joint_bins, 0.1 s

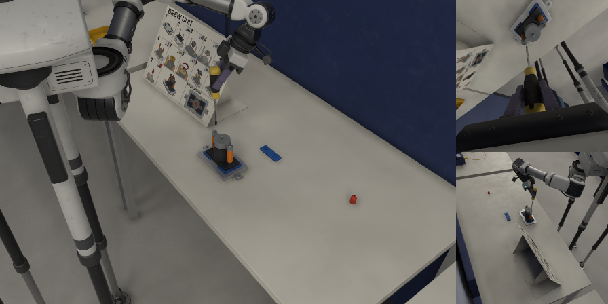R joints -68 115 86 114 49 110 -34, 558 81 290, -50 12 -86, -23 -97 -1, 33. Torso joints 673. Base. Camera 231 -965 988, 24 71 -66, 95 -33 0

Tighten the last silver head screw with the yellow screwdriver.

129 130 129 126 121 123 115 0 128 128 128 128
